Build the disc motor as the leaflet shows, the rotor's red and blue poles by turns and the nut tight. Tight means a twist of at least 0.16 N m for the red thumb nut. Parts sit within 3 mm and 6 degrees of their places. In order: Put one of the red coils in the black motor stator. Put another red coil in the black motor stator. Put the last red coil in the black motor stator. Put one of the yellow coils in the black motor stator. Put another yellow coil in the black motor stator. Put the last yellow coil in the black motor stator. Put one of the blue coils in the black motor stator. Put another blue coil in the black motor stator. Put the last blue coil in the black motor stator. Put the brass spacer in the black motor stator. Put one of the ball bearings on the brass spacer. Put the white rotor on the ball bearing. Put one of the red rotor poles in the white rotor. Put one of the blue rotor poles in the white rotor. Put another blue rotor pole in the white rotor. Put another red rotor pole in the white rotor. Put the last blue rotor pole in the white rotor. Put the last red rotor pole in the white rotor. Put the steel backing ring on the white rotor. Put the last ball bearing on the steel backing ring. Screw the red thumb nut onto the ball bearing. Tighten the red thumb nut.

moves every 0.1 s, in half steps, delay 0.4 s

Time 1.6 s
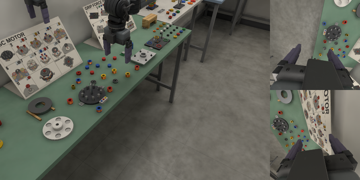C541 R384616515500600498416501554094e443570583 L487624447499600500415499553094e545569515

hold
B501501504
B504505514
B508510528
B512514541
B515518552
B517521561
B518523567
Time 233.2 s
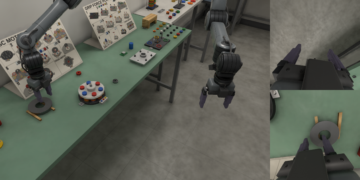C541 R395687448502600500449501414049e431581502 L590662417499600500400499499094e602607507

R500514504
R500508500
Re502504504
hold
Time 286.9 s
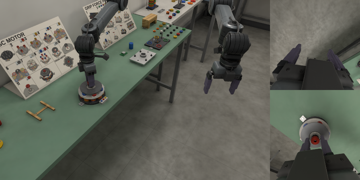C541 R449674463499600498440501580038e478599546 L591642417499600500400499499094e602587507

R500500500500402500500
R498500500500404498500
R500500500500404498500e447486483
R500500498500404500500
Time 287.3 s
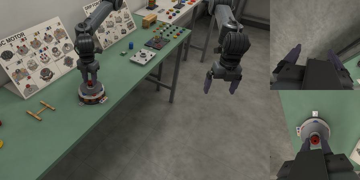C541 R450674463500600498402501517038e471598544 L591642417499600500400499499094e602587507

R498500500500404500500
R500498500500404500500
R500500500502402500500
R500502498502402498500e453476481
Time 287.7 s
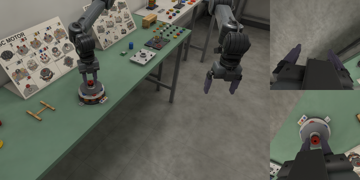C541 R450674463501600499416501445038e459595542 L590642417499600500400499499094e602587507

R500500498500404498500
R500500500500404500500
R500500500500404500500
R500500498500402500500
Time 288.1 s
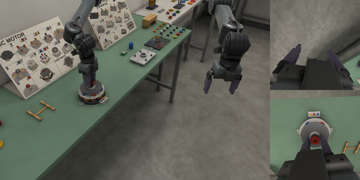C541 R449674463501600501477501403038e447590538 L590643417499600500400499499094e602587507

R500500500500402498500e469476486
R500498500500404498500
R502500502500404500500
R500498500500402500500
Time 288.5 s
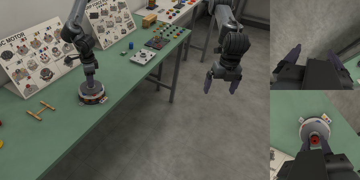C541 R449674463500600502550502414038e438583535 L590643417499600500400499499094e602587507

R500500500500402500500
R500500500500404500500e483480485
R500500500500402500500
R500500500500402500500
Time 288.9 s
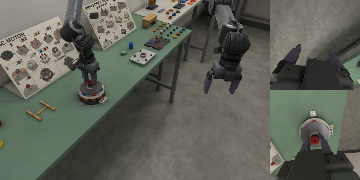C541 R449674464499600502596501471038e431578531 L591643417499600500400499499094e602587507

R498498498500402500500
R500500500500406498500
R502500500500424498500e493488490
R500498500500446500500
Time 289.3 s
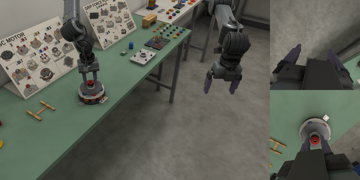C541 R449674463498600501589502545038e427573527 L591643417499600500400499499094e602587507

R500500500500472500500
R500500500500492500500
hold
hold
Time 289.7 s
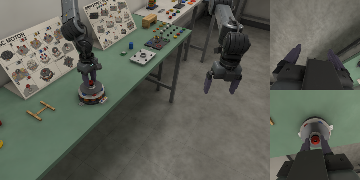C541 R449674463498600499550501587038e425569525 L591643417499600500400499499094e602587507

hold
R500500502500500500485
hold
hold
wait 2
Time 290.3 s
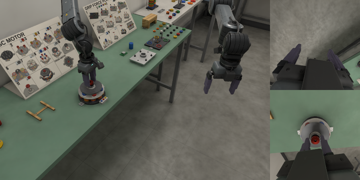C541 R449674463498600499546501589038e425569525 L591642417499600500400499499094e602587507

hold
R500500500500502500493
R500500500500520500504
R500500500500544500500
R500500500500570500500
R500502500500588500500
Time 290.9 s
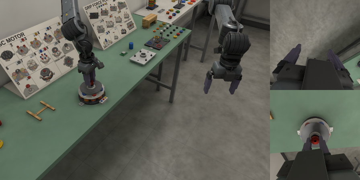C541 R449674463498600499547502588029e425569525 L590643417499600500400499499094e602587507

R500502500500596500500
R500502500500598500500e519526519
R500502500500598500500
R502502502500598500500
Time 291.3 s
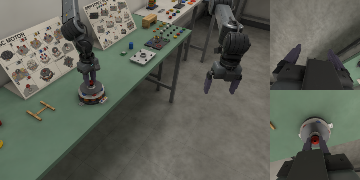C541 R449674463498600500578501562029e426572527 L590643417499600500400499499094e602587507

R502502502500598500500
R502502500500598500500e527528518
R500502500500598500500
R500502500500596498500
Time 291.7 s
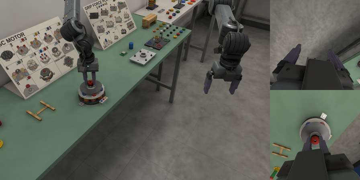C541 R449674464499600501600502492029e431577531 L591643417499600500400499499094e602587507

R500502500500598500500e533528518
R500502500500598500500
R500500500500598500500
R500500500500598500500e545526517
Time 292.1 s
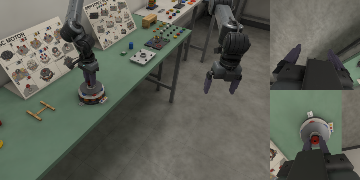C541 R449674464500600502567501426029e436583534 L591642417499600500400499499094e602587507

R500500500500598500500
R500500500500598500500
R500500500500598500500
R500500500500596500500e559524514
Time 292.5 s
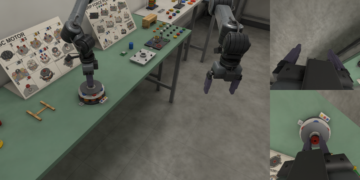C541 R450674464501600501498501400029e445589538 L591642417499600500400499499094e602587507

R500500500500596500500
R500500500500598500500
R500500502500598500500
R500500502500598500500
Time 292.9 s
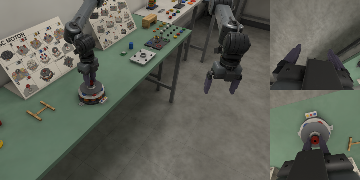C541 R450674463502600500430501429029e457594541 L591642417499600500400499499094e602587507

R500500502500598500500
R500500502500598500500
R500500502500596500500
R500502502500596500500
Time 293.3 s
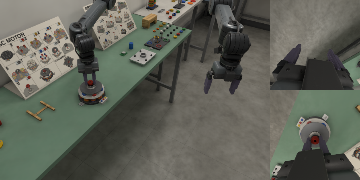C541 R450674463501600499400501496029e469597544 L591642417499600500400499499094e602587507

R500502502500598500500
R500502502500598500500
R500502502500598498500
R500502502500598498500
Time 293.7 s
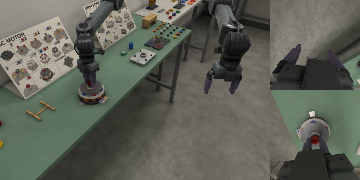C541 R449674463500600498425501566029e477599546 L591642417499600499400499499094e602587507

R502502502500598500500
R502502502500596500500
R502502500500596500500
R502502500500594500500
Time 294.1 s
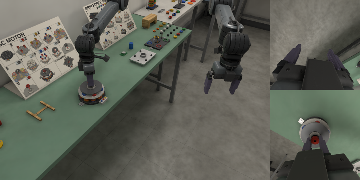C541 R449674463499600498491502600029e483599545 L591642417499600499400499499094e602587507

R502502500500578500500e509500489
R502502502500554500500
R502502502500528500500
hold
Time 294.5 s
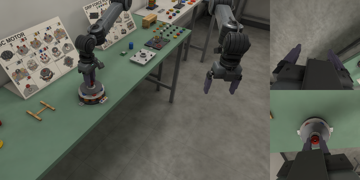C541 R449674463498600500561502579029e487599543 L590642417499600499400499499094e602587507

hold
R502502502500498500514
R502502502500498500509
hold
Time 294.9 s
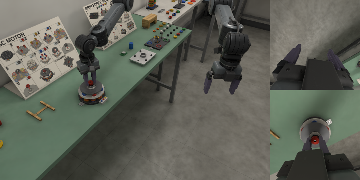C541 R449674463498600500585502553029e487599542 L590642417499600499400499499094e602587507

hold
R500500498
hold
R498498496500496500500
R500500500500480500500
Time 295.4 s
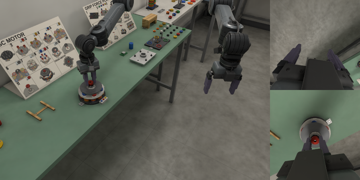C541 R449675464498600500585501553038e488599542 L590643417499600500400499499094e602587507

R500500500500456500500
R500500500500430500500
R500500500500412500500
R498500500500404500500
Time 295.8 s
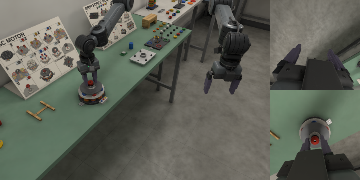C541 R449675463498600500583501556038e487599542 L591642417499600500400499499094e602587507

R498500500500402500500
R498500500500404500500
R500500500500404498500
R500498500500404498500
